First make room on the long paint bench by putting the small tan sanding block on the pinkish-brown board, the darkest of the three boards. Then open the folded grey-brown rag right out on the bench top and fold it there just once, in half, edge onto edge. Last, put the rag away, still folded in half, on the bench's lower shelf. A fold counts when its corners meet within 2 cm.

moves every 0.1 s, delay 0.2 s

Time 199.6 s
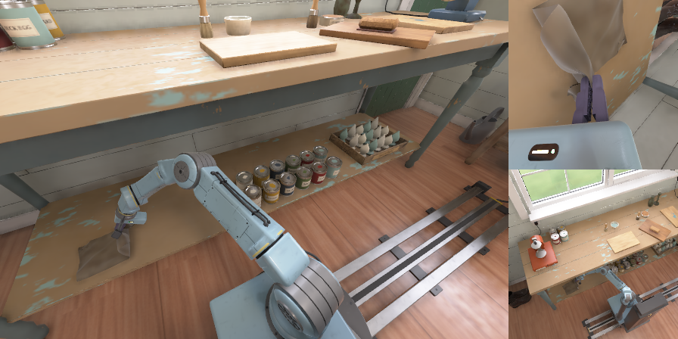C545 R362679346445580477425440470003e459595346

R514509505508498482500
R512506504508498482500
R512505504508498482500
R512504504508498483500
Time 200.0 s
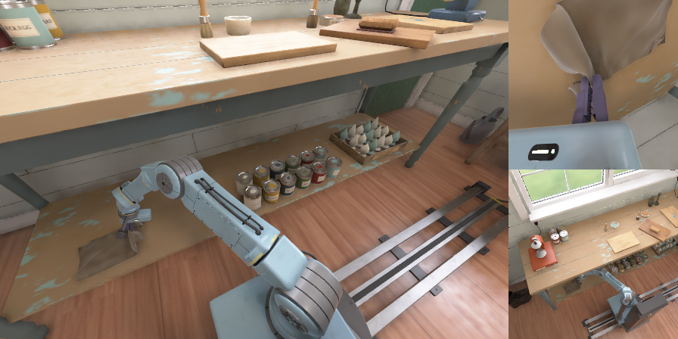C545 R370684349471595487413468462003e450592334

R512504504507498483500
R512504504507498483500
R515504506507498485500
R519503508506499486500
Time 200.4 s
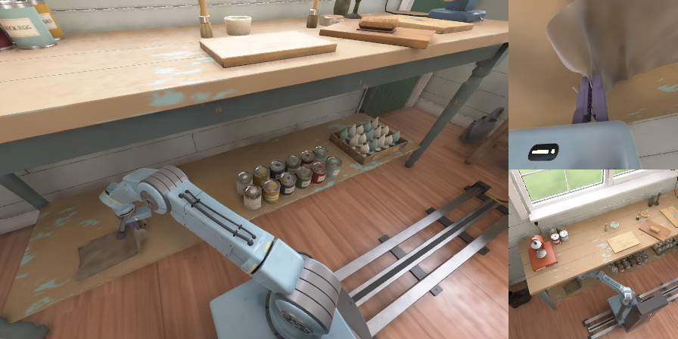C545 R374685351493600496409492459003e445593327

R522503509506500487500
R522503509506500487500
R521503510506499487500
R519505509505499488500
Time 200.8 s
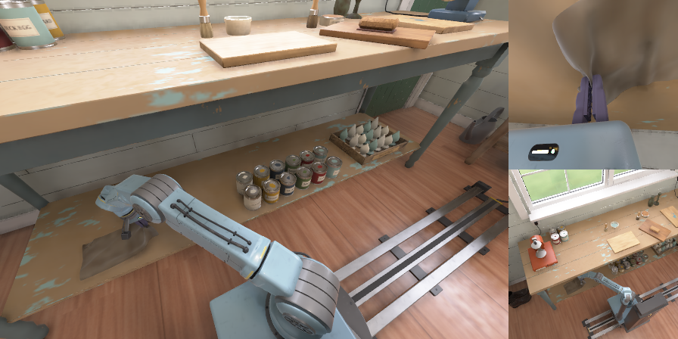C545 R384686355515599507411516458003e441596322

R512509505504500492500
R505515502502500496500
R499520499501500498500
R495520498500500500500
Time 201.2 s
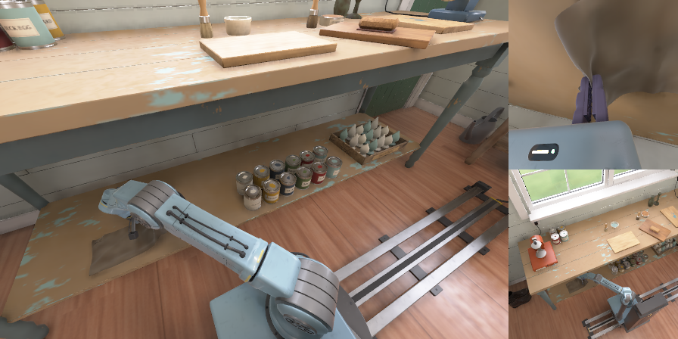C545 R389689358526596512414529459003e439599320

R494517497498500504500
R495513497496500509500
R498511499495500512500
R501510501494500513500
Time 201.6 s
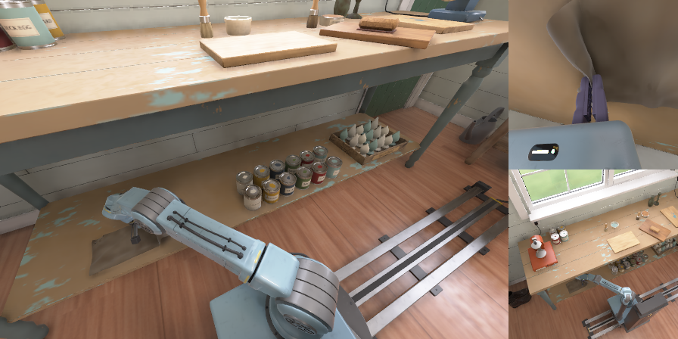C545 R387697357522597510412524458003e439606321

R508507504494500511500
R514503506495500509500
R516502507496500508500
R513501506497500506500
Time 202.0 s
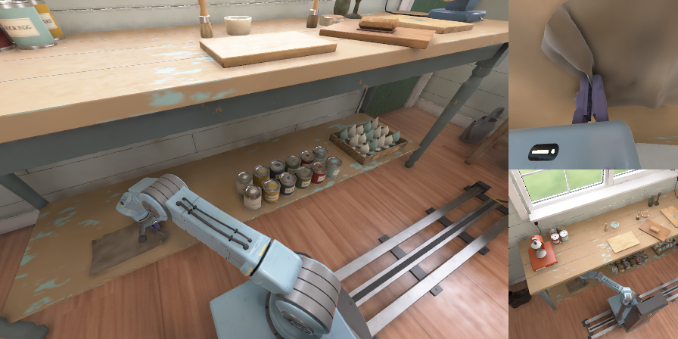C545 R390701358505600502410506457003e444599330

R507501503
R502500501500500501500
hold
hold
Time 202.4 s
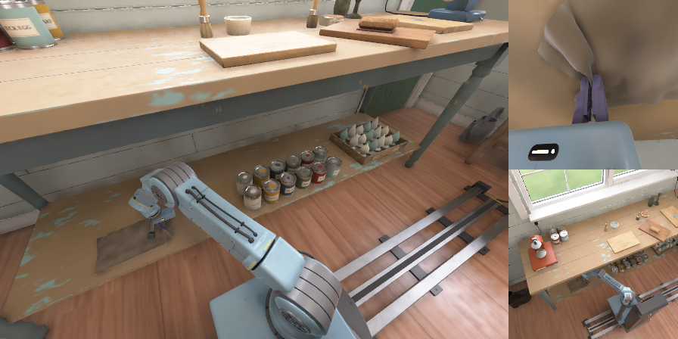C545 R394701360500600499410500457003e448596334

R500501500500500500512
hold
hold
hold
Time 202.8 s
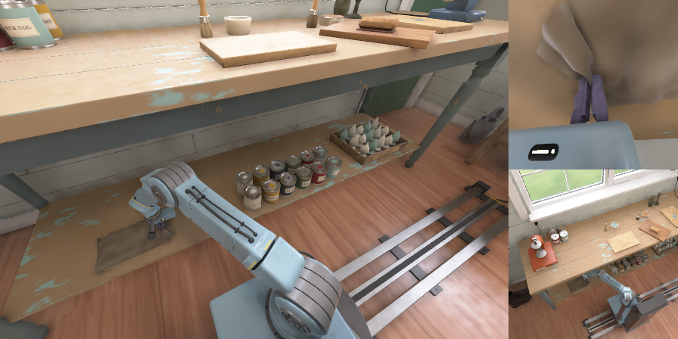C545 R394701360500600500410500457013e448595334

R500500500500500500515
hold
hold
hold
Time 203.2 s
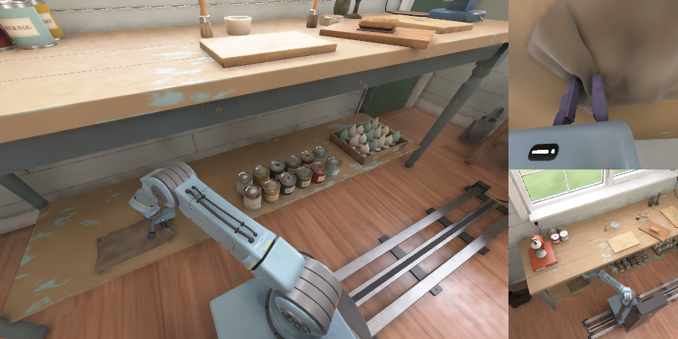C545 R394701360500600500410500457027e448595334

R500500500500500500515
hold
hold
hold
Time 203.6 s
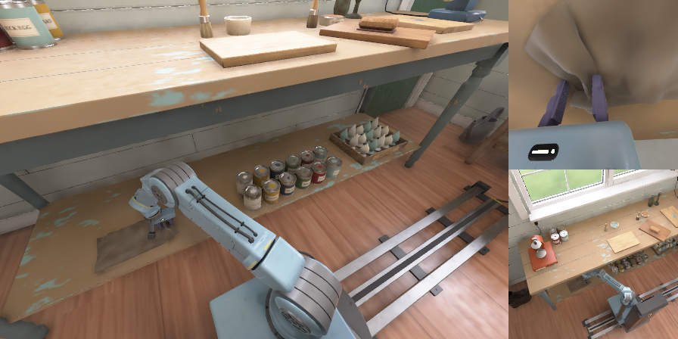C545 R394701360500600500410500457042e448595334

R500499499
R500496499
R500491500e504493502
R500484501
R500478501
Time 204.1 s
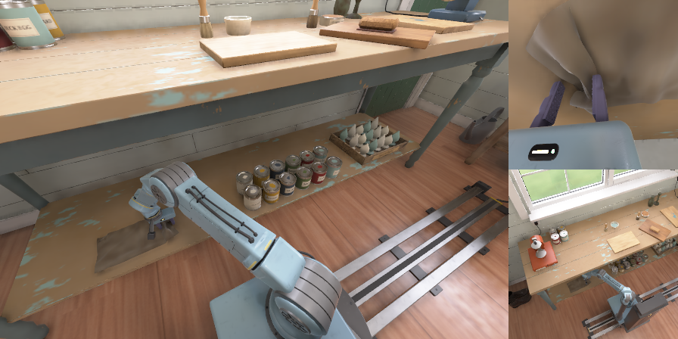C545 R394700360500600500410500457045e449594334

R500479500
R500485500
R500493500
R500498500
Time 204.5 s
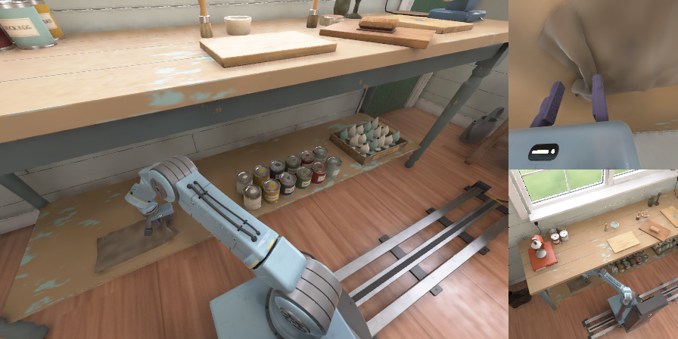C545 R394692360499600500410500457045e450588333

hold
hold
B500496500
B500485500
B500471500
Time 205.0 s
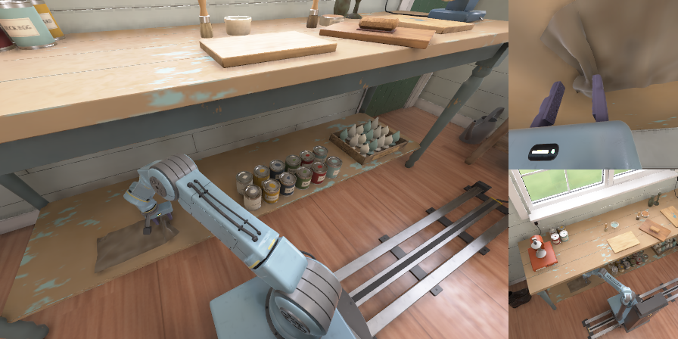C545 R394690360500600500410500457045e450588333

B500465500
B500471500
B500486500
hold
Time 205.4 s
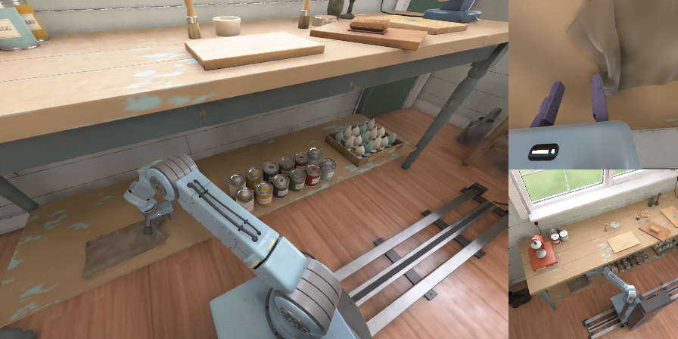C545 R394690360500600500410500457045e450588333

hold
hold
hold
hold
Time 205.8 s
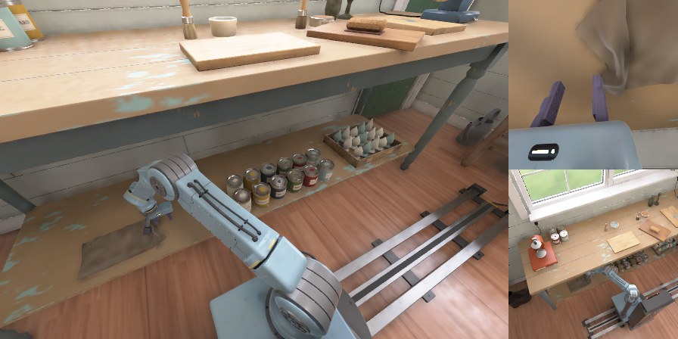C545 R394690360500600500410500457045e451588333

R499502495500500500484
R497504491500500500466
R496505489
R497505490500500500467
R498506491
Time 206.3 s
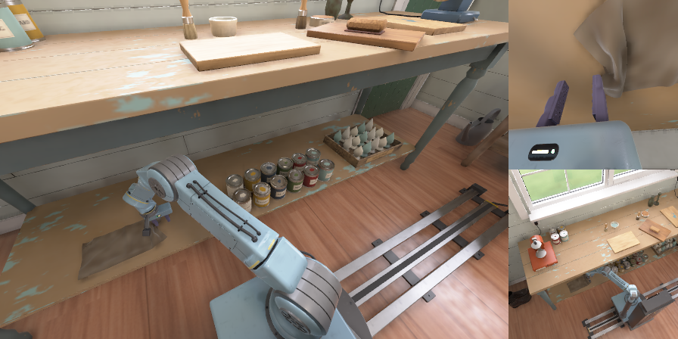C545 R393691358500600500410500457026e449588332

R499508493
R501512496
R503514498
R504514500
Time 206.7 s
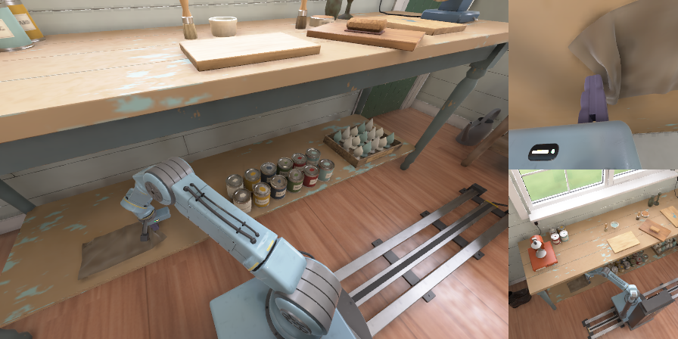C545 R392694354499600500410499457000e448589330

R503512500
R502508500
hold
hold
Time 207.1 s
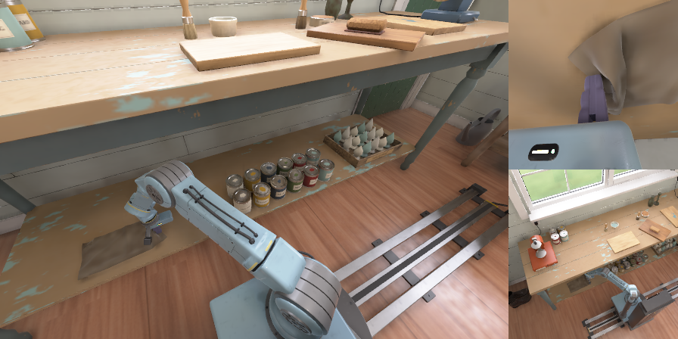C545 R393700354500600500410500457000e447592331

hold
R500501500
hold
R500502500
hold
